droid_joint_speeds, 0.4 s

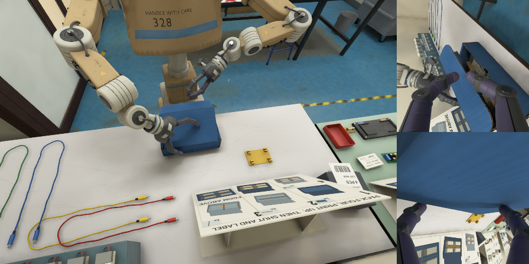R joints 86 15 -98 51 -53 32 12, 520 -74 88, 1 64 -77, -53 66 53, 112, tips 0 -64 146, 0 64 147. L joints 72 37 -94 126 -20 -28 82, 358 -18 149, 32 -80 -50, -23 44 -87, 10, tips 0 13 146, 0 -13 147. Torso joints 506. Base. Camera 866 -139 659, -53 16 -83, 28 96 1

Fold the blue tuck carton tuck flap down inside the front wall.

[0.02, -0.15, -0.15, -0.30, -0.09, 0.33, 0.00, 0.11, 0.000, 0.000, 0.000, 0.000, 0.000, 0.000, -0.01, -0.25, 0.03, -0.32, -0.02, 0.07, -0.01, 1.00, 0.000, -0.015, 0.000, 0.000, 0.017, 0.000, 0.000, 0.000, 0.000, 0.000]
